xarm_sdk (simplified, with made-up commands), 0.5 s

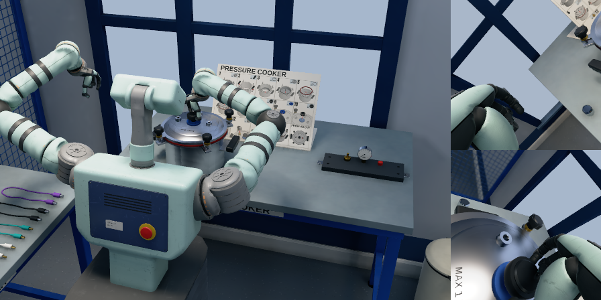R 577 43 1042, -1 -2 -100, 76 65 -2, 32, tips 13 9 91, 13 70 92, 6 36 59. L 474 380 1141, -1 0 -100, -100 0 1, 37, tips 13 -5 95, 13 -73 96, 6 -36 62. Base. Camera -988 -570 1924, 81 26 -52, 30 -96 -1
right.set_servo_cartesian([577.1, 42.8, 1042.0, -179.0, 0.7, 130.3])
right.set_gripper_position(333)
right.move_thumb(13.1, 8.9, 91.2)
right.move_index(13.2, 69.9, 92.2)
right.move_middle(5.7, 36.2, 59.4)
left.set_servo_cartesian([474.2, 380.3, 1141.2, 179.4, 0.0, -89.8])
left.set_gripper_position(394)
left.move_thumb(12.9, -4.8, 95.3)
left.move_index(13.0, -73.1, 96.1)
left.move_middle(5.6, -36.5, 62.3)
base.move(0.0, 0.0, 0.0)

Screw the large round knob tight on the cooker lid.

right.set_servo_cartesian([578.4, 45.5, 1043.1, -179.9, -0.1, 192.5])
right.set_gripper_position(262)
right.move_thumb(12.7, 13.5, 90.2)
right.move_index(13.2, 64.9, 91.2)
right.move_middle(4.7, 36.5, 62.1)
left.set_servo_cartesian([474.4, 380.7, 1141.0, 179.4, 0.0, -89.8])
left.set_gripper_position(393)
left.move_thumb(13.1, -4.2, 95.7)
left.move_index(13.0, -73.1, 96.0)
left.move_middle(5.7, -36.5, 61.7)
